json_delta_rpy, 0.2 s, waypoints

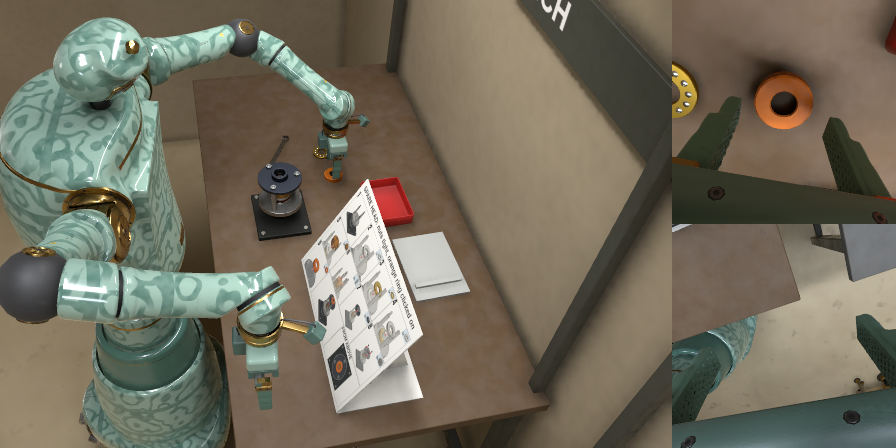R 330 -465 319, 0 0 -100, 0 -100 0, 110. L 538 319 46, 0 0 -100, 10 -99 0, 67. Base. Camera 347 -1014 1290, 10 66 -74, 99 -10 5

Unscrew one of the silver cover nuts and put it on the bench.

{"right": {"position": {"x": -0.2, "y": -0.1, "z": 0.0}}, "left": {"position": {"x": -9.4, "y": -5.7, "z": 30.3}, "rotation": {"roll": 0.0, "pitch": 0.0, "yaw": -14.4}}, "base": {"forward": 0.0, "left": -0.1, "turn_left": 0.0}}
